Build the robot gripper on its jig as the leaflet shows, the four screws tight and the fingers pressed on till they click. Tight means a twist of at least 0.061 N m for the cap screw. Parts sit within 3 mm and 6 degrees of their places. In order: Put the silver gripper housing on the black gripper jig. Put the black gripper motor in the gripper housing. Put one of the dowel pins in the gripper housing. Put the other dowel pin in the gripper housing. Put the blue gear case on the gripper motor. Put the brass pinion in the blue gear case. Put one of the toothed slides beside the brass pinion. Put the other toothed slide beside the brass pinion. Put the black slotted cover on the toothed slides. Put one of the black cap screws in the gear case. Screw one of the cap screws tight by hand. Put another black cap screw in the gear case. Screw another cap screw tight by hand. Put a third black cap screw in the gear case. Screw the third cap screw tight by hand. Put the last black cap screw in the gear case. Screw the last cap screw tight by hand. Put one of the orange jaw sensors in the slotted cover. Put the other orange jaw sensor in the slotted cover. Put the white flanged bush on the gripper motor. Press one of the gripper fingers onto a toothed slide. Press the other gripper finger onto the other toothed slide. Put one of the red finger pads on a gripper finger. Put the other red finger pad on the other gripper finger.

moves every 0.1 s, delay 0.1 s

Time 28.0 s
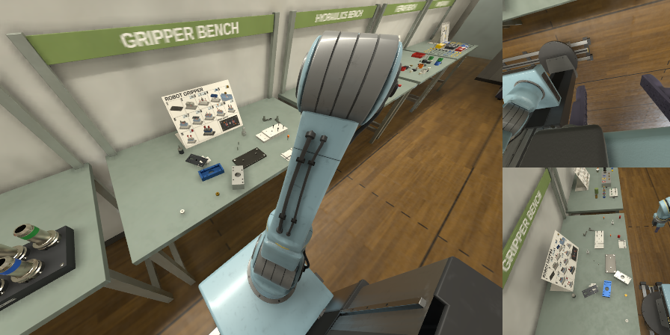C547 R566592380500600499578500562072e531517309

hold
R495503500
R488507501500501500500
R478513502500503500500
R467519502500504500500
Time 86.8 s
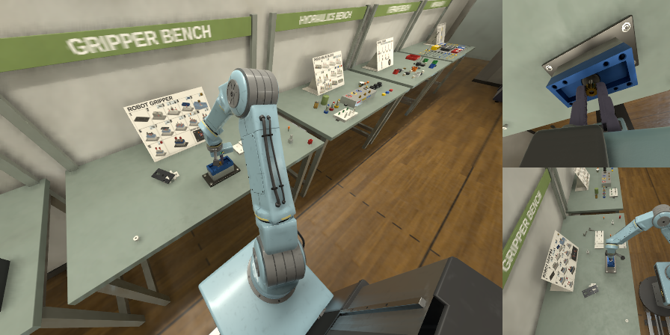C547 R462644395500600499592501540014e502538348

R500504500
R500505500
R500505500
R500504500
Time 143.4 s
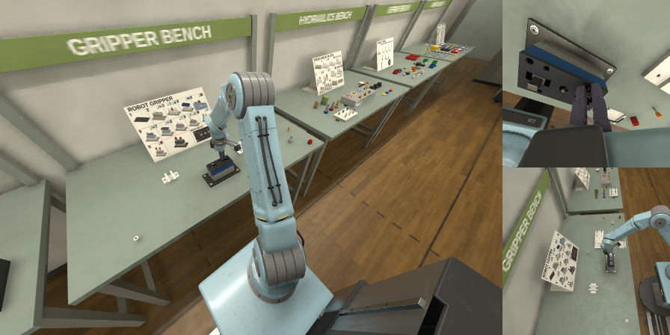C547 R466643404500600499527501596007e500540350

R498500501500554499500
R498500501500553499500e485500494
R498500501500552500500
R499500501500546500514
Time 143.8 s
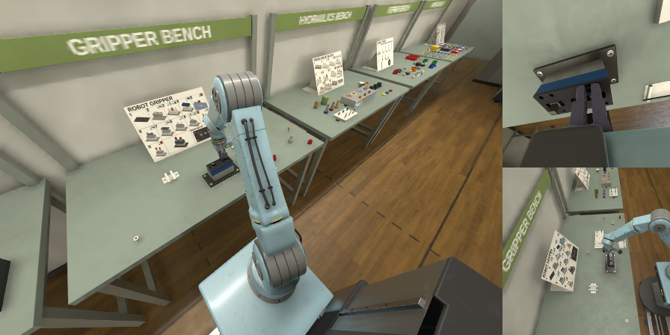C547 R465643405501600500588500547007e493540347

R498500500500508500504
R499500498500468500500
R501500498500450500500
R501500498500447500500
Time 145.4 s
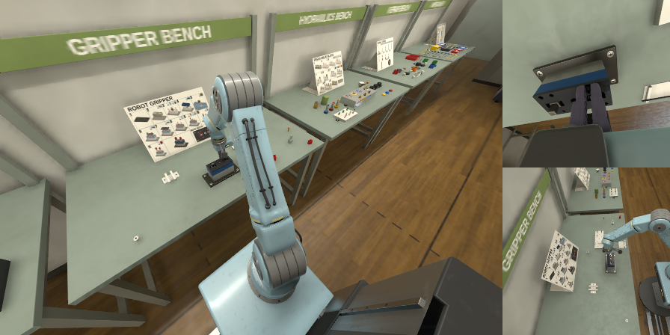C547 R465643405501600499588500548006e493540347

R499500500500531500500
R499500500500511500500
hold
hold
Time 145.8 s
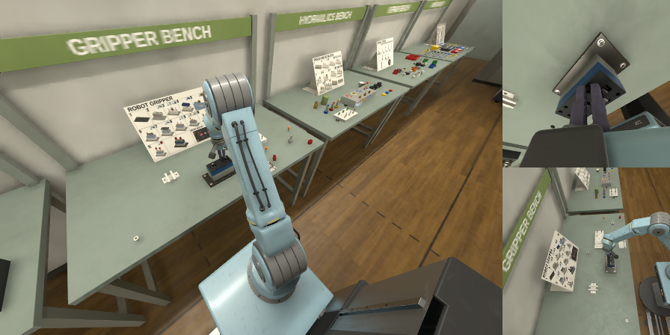C547 R465643405501600500600499501006e489540345

R499500498499477500514
R498500497499455500505
R500500498500448501500
R501499498501448501500
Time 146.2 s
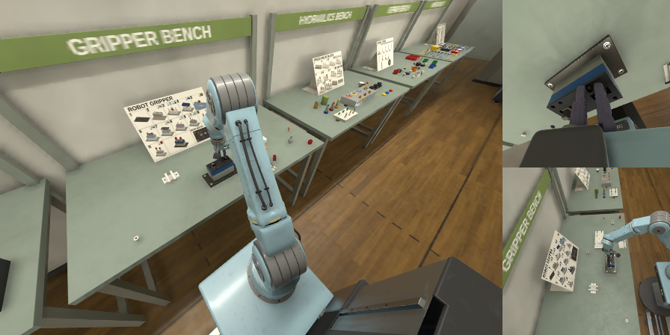C547 R465643404501600499594500534012e492540347

R502499498500447500500
R502500499500447500500
R503501500500447500500
R503500500500455500488
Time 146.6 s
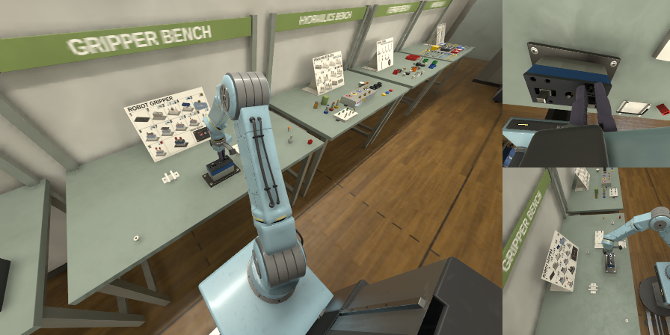C547 R465643404500600499541501591012e499540350

R500500501500492501500
R499500501500532501500
R498500500500550500500
R498500500500553499500
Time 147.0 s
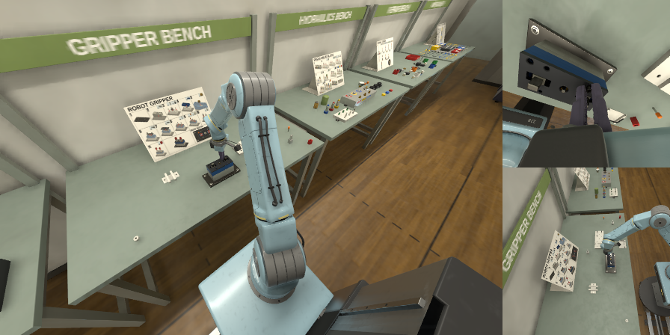C547 R466643404500600499527501596007e501540350

R498500501500553499500
R498500501500554500500
R499500501500553500500
R499500501499545500515
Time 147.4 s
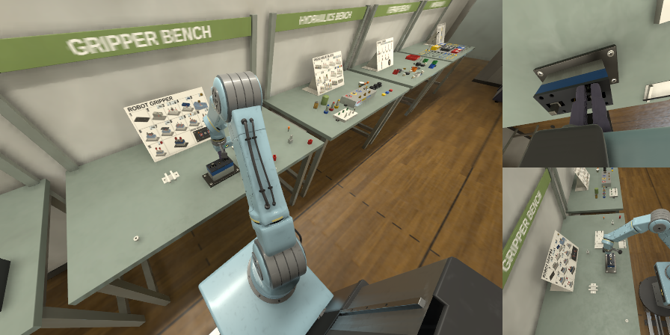C547 R465643405500600500588500547007e493540347

R499500500499507500504e501501501
R499500498500469500500
R501500498500451500500
R501500498500447500500
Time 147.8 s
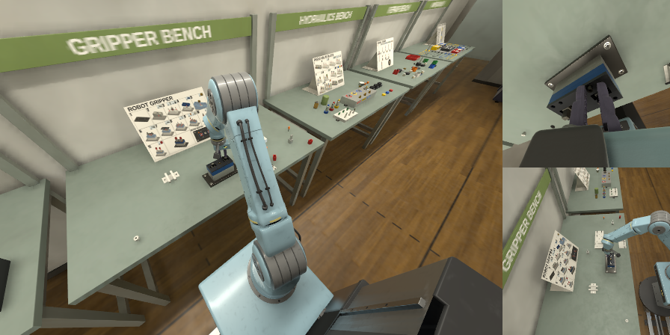C547 R465643405500600499594500534011e492540347

R502500499500446500500
R502500499500447500500
R502500499500447501500
R502500500500455501489
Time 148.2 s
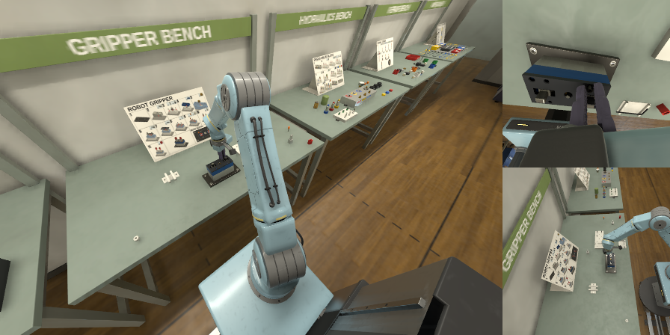C547 R465643404501600499541501591011e499540350

R501500501500492500500
R499500501500532500500
R498500500500550500500
R498500500500554500500
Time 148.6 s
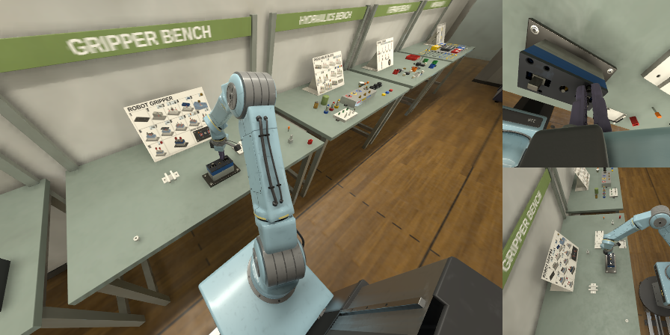C547 R466643404500600499527501596007e501540350

R498500501500554500500
R498500501500554499500
R499500501499553499500
R499500501500545500514
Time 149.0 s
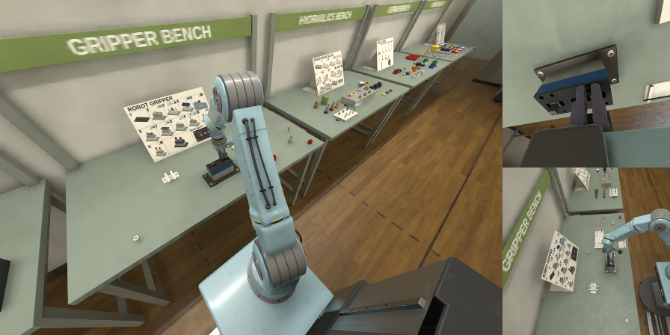C547 R465643405500600500588500547007e493539347

R499500500500508500504
R499500498500468500500
R501500498500450500500
R501500498500447500500
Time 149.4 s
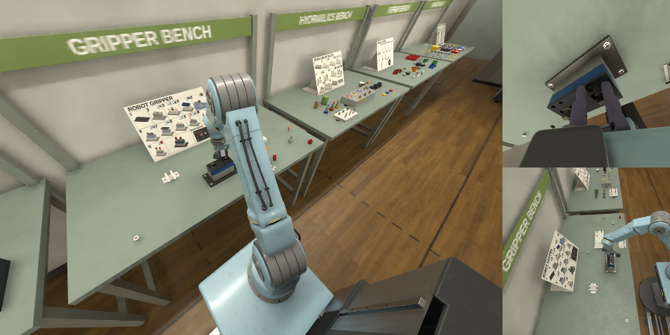C547 R465643404500600499594500533021e492540346

R502500498500447500500
R502500499500447500500
R502499500500447500500
R502500501500455500489
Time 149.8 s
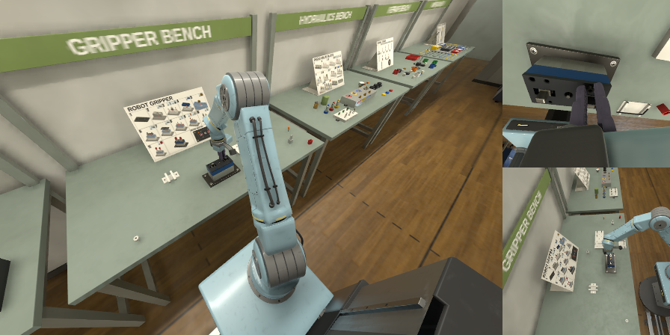C547 R465643404500600499541500591011e499540349

R501500501500492501500
R499500500500531500500
R499501500500550500500
R498501500500554500500e486499495
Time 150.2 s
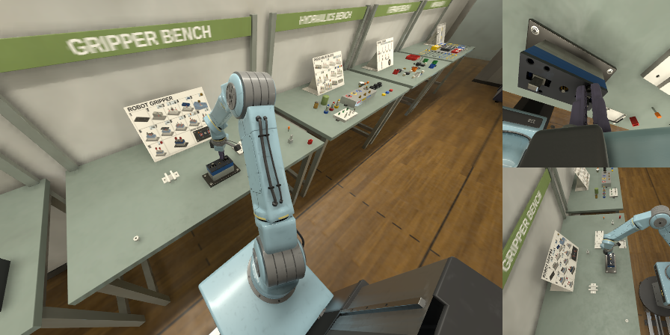C547 R466642404500600499527501596007e500540350

R499501500499554500500
R499501500499553500500
R499501501499553499500
R499501501499547499514
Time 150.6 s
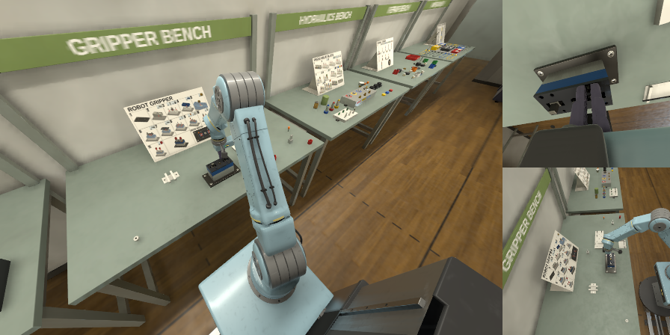C547 R465643405500600500588500548006e494539347

R499500499500509500505
R499500498500469500500
R500500498500451500500
R500500498500447500500
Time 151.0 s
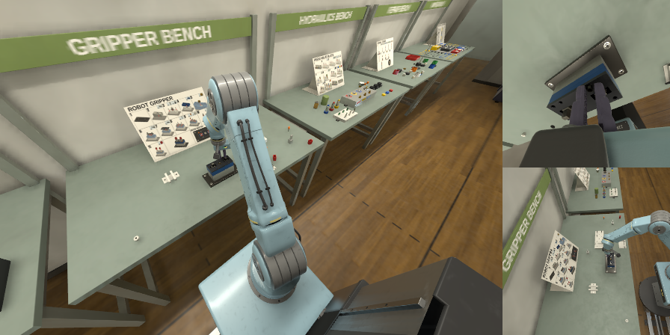C547 R465643405501600500594500534012e492540347

R502500498500447500500
R503500499500447500500
R502500500500447500500
R502500500500454500488
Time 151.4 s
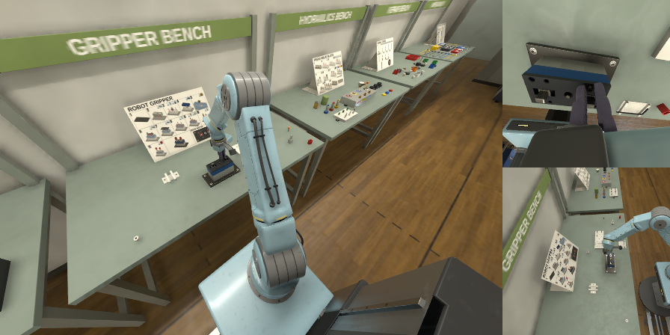C547 R465643404501600499541500591012e499540350

R501500501500492501500
R499500501500532500500
R498500500500550500500
R498500500500553500500
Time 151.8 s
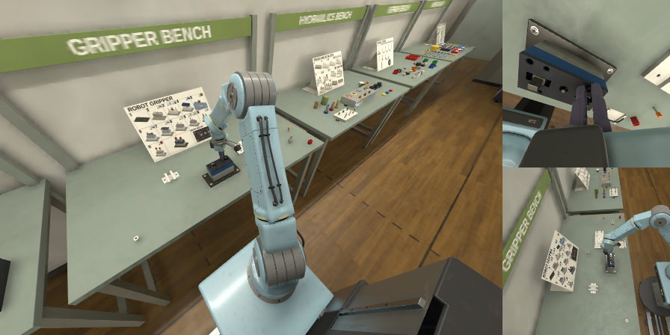C547 R466643404500600499528501596007e501540350

R498500501500553500500
R498500501499553500500
R499500501499553500500
R499500501500545500514
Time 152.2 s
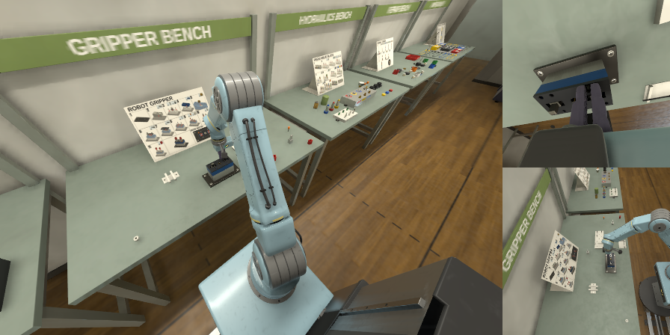C547 R465643405500600499588500547007e494540347

R499500500500509500505
R499500498500469500500
R501500498500450500500
R501500498500447500500
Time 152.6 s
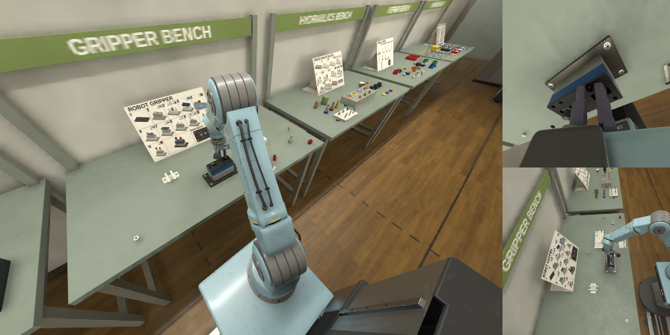C547 R465643405500600500594500533012e492540347

R502500498500447500500
R502500499500447500500
R502500500500447500500
R502500501500451500500
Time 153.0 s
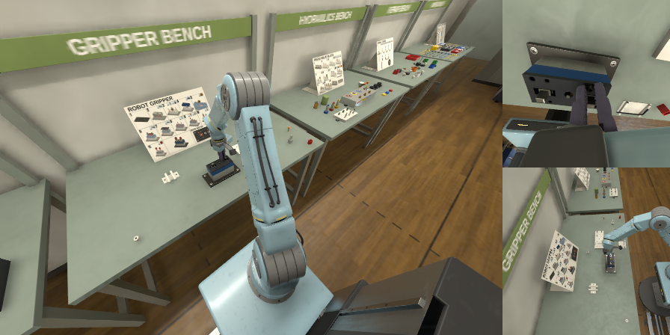C547 R465643404500600499541501591012e499540350

R502500500500470500500
R501500500500490500500
hold
hold
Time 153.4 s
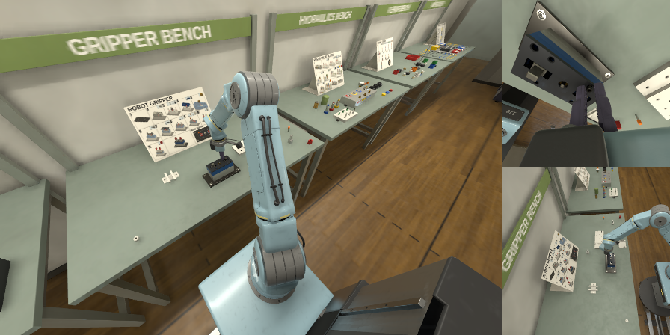C547 R466643404501600499495501600012e503540352

R499500500500523500488
R498500500500545500500
R497500501500552500500
R498500501500553500500
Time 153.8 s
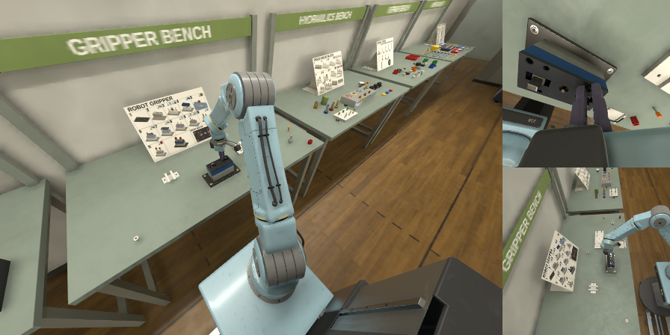C547 R466643404500600499528501596008e501540350

R498500501500553500500e487499494
R498500501500553500500
R499500501500552500500
R499500501500545500515
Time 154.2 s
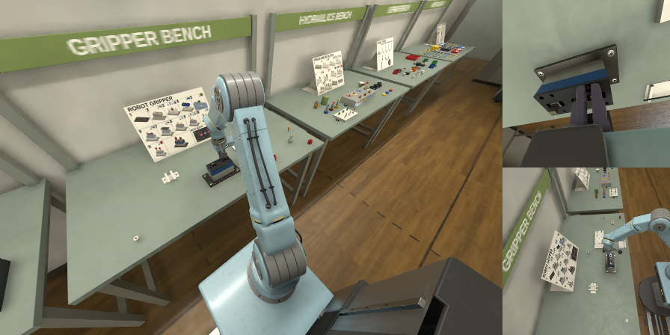C547 R465643405500600499588500547007e494540348

R499500500500509500504
R499500498500469500500
R501500498500450500500
R501499498500447500500
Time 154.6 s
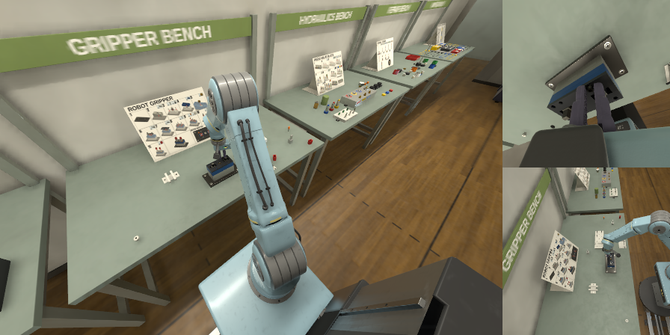C547 R465643405500600500594500533011e493540347

R501500498500446500500
R502500499500447500500
R503500500500447500500
R502500501501455500489
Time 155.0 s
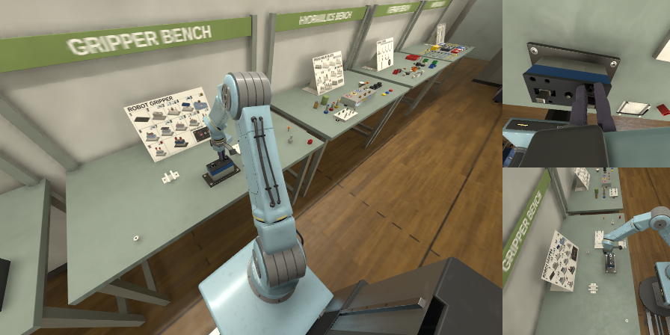C547 R465643404500600499541501591011e500540350

R500500501500492500500
R499500500500532500500
R498500500500550500500
R498500500500554500500
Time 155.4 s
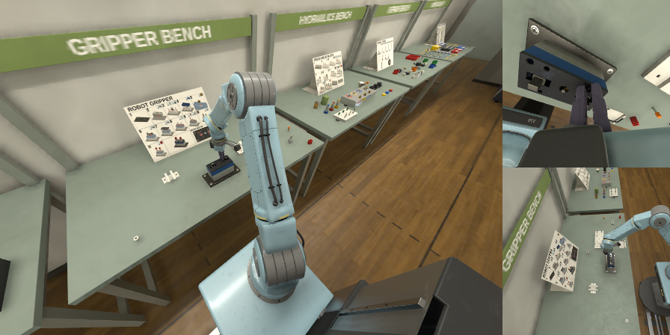C547 R466643404500600499527501596007e501540350

R498500501500554500500
R499500501500553500500
R499500501499553500500
R499500501499546500514
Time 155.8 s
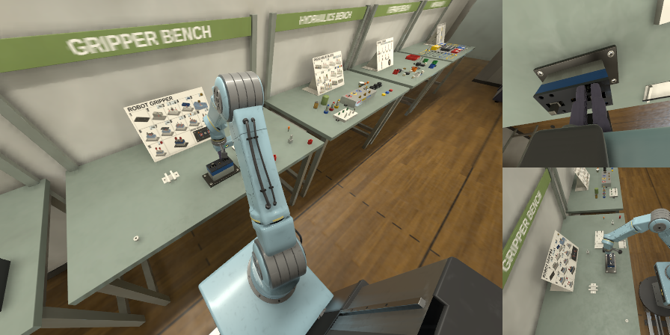C547 R465643405500600500588500548007e494539347

R499500499500509500504
R499500498500469500500
R501500498500450500500
R501500498500447500500
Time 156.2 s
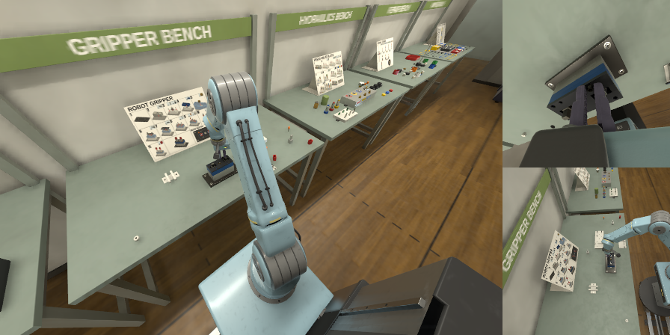C547 R465643405500600500594500534011e492539347

R501500498500447500500
R502500499500447500500
R503500500500448500500
R502500501500454500489
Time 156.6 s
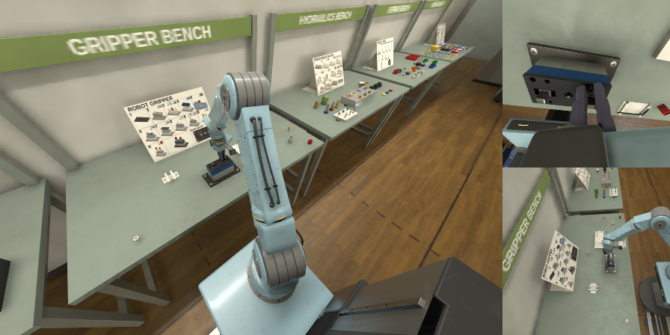C547 R465643404500600499541501591011e499540350

R500500501500491500500
R499500500500532500500
R498500500500550500500
R498500500500553500500
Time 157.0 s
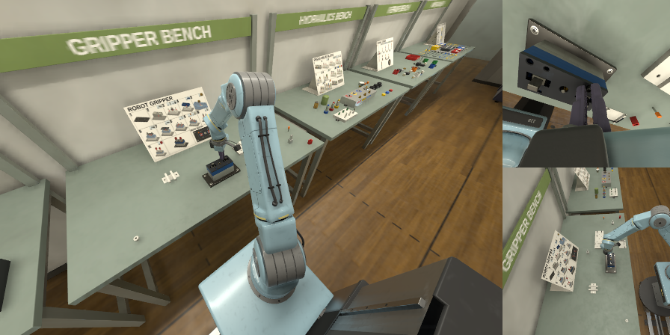C547 R466643404500600499527501596007e501540350

R498500500500554500500e487499494
R499500501500554500500
R499500501500553500500
R499500501499546500514
